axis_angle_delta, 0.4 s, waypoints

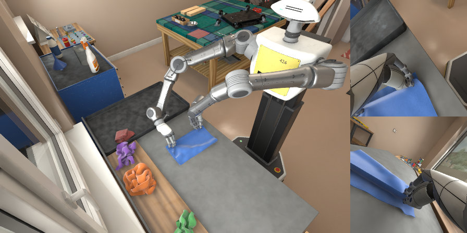R 646 -218 28, 3 42 -91, 6 90 43, 0, tips 17 41 135, 27 55 136, 7 58 137, -11 51 131. L 421 -225 27, -3 42 -91, -7 90 42, 0, tips 17 -43 136, 24 -59 136, 7 -56 138, -11 -52 132. Base. Camera 1027 448 1061, -37 -59 -72, -81 59 -7

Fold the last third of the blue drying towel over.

right position: 0.1 -0.4 0.1; rotation: -0.99 0.17 0.01 0.3; gripper: 1.6; thumb: -0.1 -1.0 -0.1; index: -0.1 1.6 0.0; middle: -0.1 1.3 -0.1; ring: 0.0 2.2 0.2
left position: -0.1 -0.5 0.1; rotation: -0.98 0.18 0.08 0.3; gripper: 1.4; thumb: -0.2 1.2 -0.2; index: 0.1 -1.2 -0.1; middle: 0.0 -1.5 -0.2; ring: 0.0 -2.1 0.1
base: 0.0 0.0 0.0
